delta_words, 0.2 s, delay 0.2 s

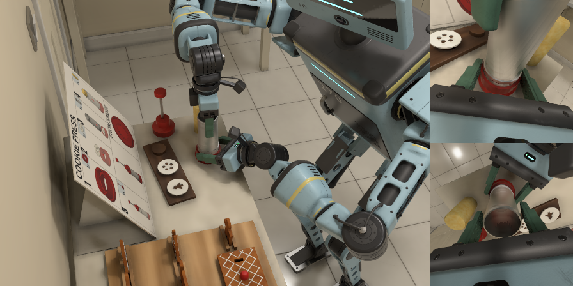R -26 1016 1092, 1 100 -1, 12 -1 -99, 67. L -24 1109 1090, -77 37 51, 55 0 83, 68. Base. Camera 1135, 0 71 71, 100 1 0

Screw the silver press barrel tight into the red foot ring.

R up 1 ccw 22 L down 1 tipaway 0 close 10
